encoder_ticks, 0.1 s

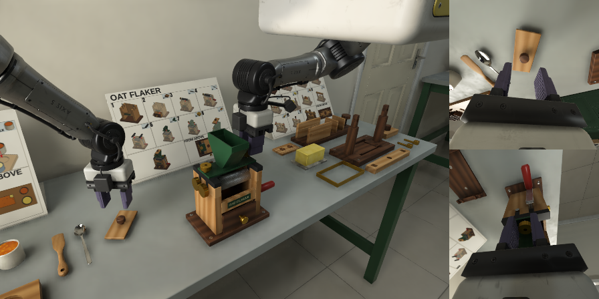R joints 47 22 -94 117 -135 92 11, 284 -18 1044, 0 0 -100, -100 7 0, 25. L joints 70 43 -128 93 -116 41 -149, 412 298 936, 0 0 -100, -59 -81 0, 44. Torso joints 702. Base. Camera -189 381 1349, 74 -50 -45, -56 -83 -1
2579,2294,977,3384,512,3090,2168,25,2844,2542,590,3104,729,2518,349,44,702,0,0,2048

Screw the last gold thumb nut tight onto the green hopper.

2553,2296,1000,3387,496,3108,2262,21,2843,2542,590,3105,728,2519,350,44,702,0,0,2048
